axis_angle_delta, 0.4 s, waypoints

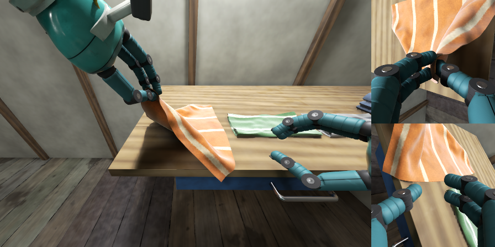R 366 -175 917, 70 57 -43, 67 -34 66, 26, tips 0 -22 145, 12 21 147, -12 21 146. L 432 67 993, 54 -34 -77, -82 0 -57, 0, tips 0 7 146, 12 -4 147, -12 -6 147. Base. Head 0 32. Camera 198 0 1067, 85 0 -53, 0 -100 0

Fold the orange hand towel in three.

right position: 1.9 -0.4 1.6; rotation: 0.70 0.69 -0.17 10.8; gripper: 2.6; thumb: 0.0 0.0 0.0; index: 0.0 0.0 0.0; middle: 0.0 0.1 0.0
left position: 2.2 -1.2 4.6; rotation: 0.43 0.86 0.27 7.7; thumb: 0.0 -1.5 -0.8; index: 0.0 1.2 -0.6; middle: 0.0 1.1 -0.6
base: 0.0 0.0 0.0
head: 0.0 -0.1
